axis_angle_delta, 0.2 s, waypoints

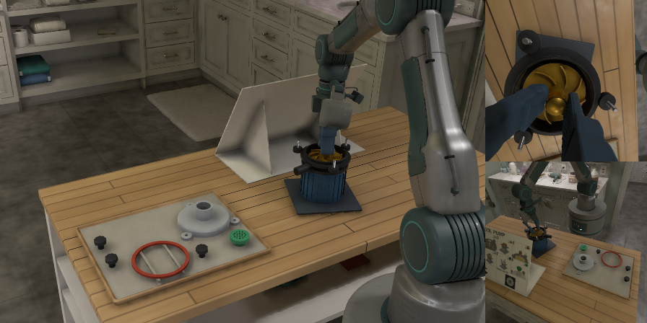R 558 -101 148, -13 5 -99, -90 40 14, 24. Camera -511 624 805, 80 -37 -48, -41 -91 2

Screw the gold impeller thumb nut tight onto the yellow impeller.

position: 0.4 0.5 0.2; rotation: 0.00 0.00 -1.00 29.5; gripper: 1.2
